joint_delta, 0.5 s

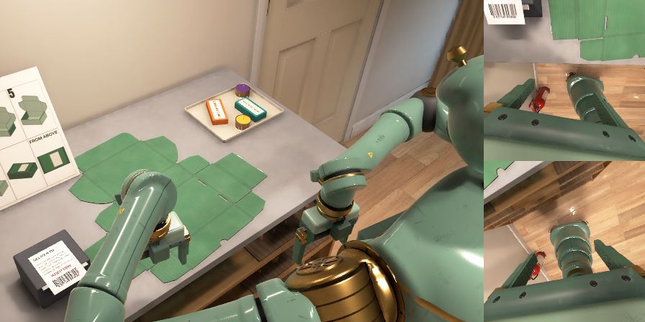R joints 83 11 -98 118 -137 104 -104, 285 10 136, 0 0 -100, 0 -100 0, 110. L joints 45 68 -46 118 113 -117 82, 380 348 151, 0 0 -100, 0 -100 0, 110. Torso joints 411. Base. Camera -160 538 954, 61 -42 -67, -50 -86 8

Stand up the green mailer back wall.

R500500500501500500501500 L500500500501500500501500 B565479563
